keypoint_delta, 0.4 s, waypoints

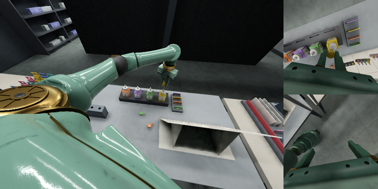R 549 197 -328, 0 100 0, 77 0 -63, 110. L 152 435 481, -3 100 0, 77 2 -64, 24. Base. Head 39 49. Camera 636, 0 75 66, 100 0 0

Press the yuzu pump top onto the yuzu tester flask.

R498499499501501501501501501 L499499500481500515519501484 B509488508 E500500
